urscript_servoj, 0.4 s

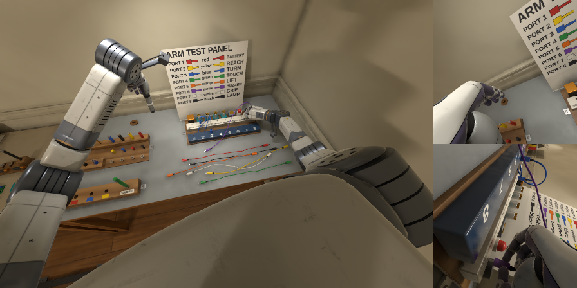R joints 16 37 1 44 -60 45 11, 615 -530 62, 83 -29 -47, 36 93 6, 1, tips 18 34 107, 19 57 108, 7 44 66, -10 42 59, -22 41 54. L joints 64 7 -53 88 25 -99 53, 625 -13 356, 0 0 -100, -100 0 0, 96, tips 15 12 123, 21 -106 124, 4 -106 125, -13 -107 122, -28 -104 102. Torso joints 843. Base. Camera 112 -32 741, 48 -25 -84, -46 -89 0
servoj([0.2841, 0.6388, 0.0097, 0.7752, -1.0536, 0.7826, 0.1949]) # right
rq_move(252) # right
set_thumb([0.018, 0.034, 0.107]) # right
set_index([0.019, 0.057, 0.108]) # right
set_middle([0.007, 0.044, 0.066]) # right
set_ring([-0.010, 0.042, 0.059]) # right
set_little([-0.022, 0.041, 0.054]) # right
servoj([1.1121, 0.1201, -0.9188, 1.5361, 0.4417, -1.7283, 0.9180]) # left
rq_move(0) # left
set_thumb([0.015, 0.012, 0.123]) # left
set_index([0.021, -0.106, 0.124]) # left
set_middle([0.004, -0.106, 0.125]) # left
set_ring([-0.013, -0.107, 0.122]) # left
set_little([-0.028, -0.104, 0.102]) # left
set_torso([0.843])
set_base([0.000, 0.000, 0.0000])

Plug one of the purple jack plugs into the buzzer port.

servoj([0.2763, 0.6376, 0.0128, 0.7772, -1.0516, 0.7827, 0.1906]) # right
rq_move(255) # right
set_thumb([0.019, 0.037, 0.105]) # right
set_index([0.019, 0.053, 0.106]) # right
set_little([-0.021, 0.041, 0.053]) # right
servoj([1.1125, 0.1192, -0.9190, 1.5339, 0.4417, -1.7276, 0.9176]) # left
set_base([0.000, 0.000, 0.0001])
